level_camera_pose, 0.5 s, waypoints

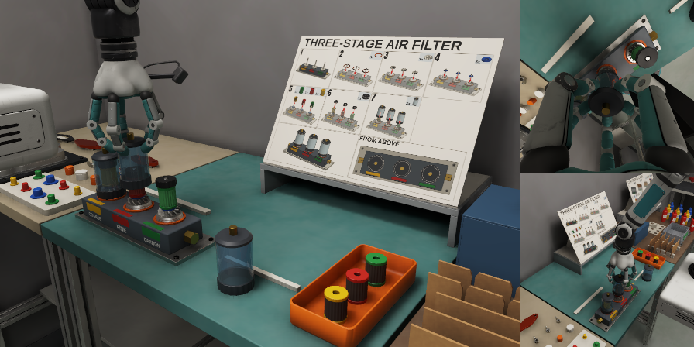R -240 220 796, 0 100 0, -68 0 -73, 47, tips 0 -34 146, 30 -10 145, 18 25 145, -18 25 146, -31 -11 146. Base. Camera 391, -1 33 94, 100 3 0
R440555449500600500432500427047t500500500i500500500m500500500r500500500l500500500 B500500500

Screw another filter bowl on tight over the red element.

R440563449501600500432500427033t500515494i480505491m492488494r509483491l523503489
